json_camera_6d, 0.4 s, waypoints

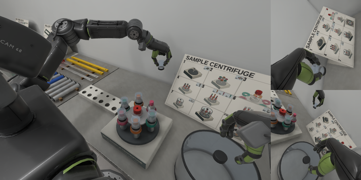R 238 135 314, 2 78 63, 12 -62 77, 49, tips 15 15 124, 23 79 126, 6 79 125, -10 40 66, -21 39 60. L 138 -140 672, 19 63 75, -98 17 11, 22, tips 15 -24 124, 25 -59 125, 7 -64 125, -10 -43 56, -22 -41 51. Base. Camera 550, -3 -78 -62
{"right": {"position": [0.238, 0.135, 0.314], "rotation": [-0.993, -0.054, 0.106, 0.117, -0.624, 0.772], "gripper": 0.049, "thumb": [0.015, 0.015, 0.124], "index": [0.023, 0.079, 0.126], "middle": [0.006, 0.079, 0.125], "ring": [-0.010, 0.040, 0.066], "little": [-0.021, 0.039, 0.060]}, "left": {"position": [0.138, -0.140, 0.672], "rotation": [0.058, 0.757, -0.651, -0.979, 0.169, 0.110], "gripper": 0.022, "thumb": [0.015, -0.024, 0.124], "index": [0.025, -0.059, 0.125], "middle": [0.007, -0.064, 0.125], "ring": [-0.010, -0.043, 0.056], "little": [-0.022, -0.041, 0.051]}, "base": [0.000, 0.000, 0.000]}

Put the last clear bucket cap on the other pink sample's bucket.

{"right": {"position": [0.238, 0.134, 0.314], "rotation": [-0.993, -0.054, 0.106, 0.117, -0.625, 0.772], "gripper": 0.049, "thumb": [0.015, 0.014, 0.124], "index": [0.023, 0.079, 0.126], "middle": [0.006, 0.079, 0.125], "ring": [-0.010, 0.040, 0.065], "little": [-0.021, 0.039, 0.059]}, "left": {"position": [0.088, -0.045, 0.550], "rotation": [-0.020, 0.719, -0.695, -0.965, 0.167, 0.202], "gripper": 0.007, "thumb": [0.018, -0.056, 0.113], "index": [0.021, -0.045, 0.120], "middle": [0.006, -0.049, 0.118], "ring": [-0.010, -0.042, 0.056], "little": [-0.021, -0.041, 0.051]}, "base": [0.000, 0.000, 0.000]}
